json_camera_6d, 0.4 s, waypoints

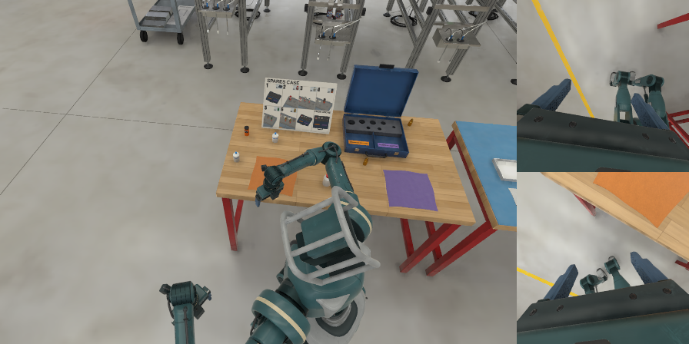R 41 119 1310, -9 51 86, 83 -43 34, 96. L -210 468 974, 0 62 79, 62 -62 48, 110. Base. Camera 1272, 0 -62 -79
{"right": {"position": [0.041, 0.119, 1.310], "rotation": [-0.545, -0.743, 0.388, 0.834, -0.433, 0.343], "gripper": 0.096}, "left": {"position": [-0.210, 0.468, 0.974], "rotation": [-0.784, -0.488, 0.384, 0.621, -0.616, 0.485], "gripper": 0.110}, "base": [0.000, 0.000, 0.000]}

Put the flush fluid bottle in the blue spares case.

{"right": {"position": [0.113, 0.076, 1.347], "rotation": [-0.430, -0.823, 0.370, 0.898, -0.349, 0.267], "gripper": 0.087}, "left": {"position": [-0.209, 0.469, 0.975], "rotation": [-0.784, -0.487, 0.385, 0.621, -0.616, 0.484], "gripper": 0.110}, "base": [0.000, 0.000, 0.000]}
